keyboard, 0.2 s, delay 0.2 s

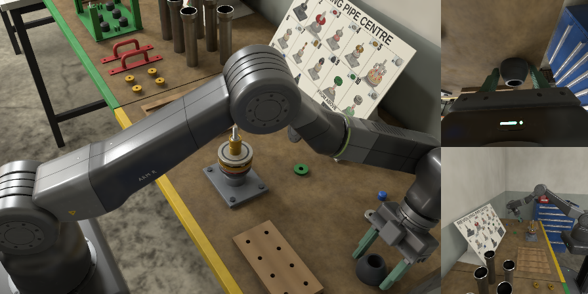R 273 791 489, -44 87 -23, 48 1 -88, 65. Base. Camera 809, -1 69 72, 100 2 0

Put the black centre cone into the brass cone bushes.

> d1 r7 x18
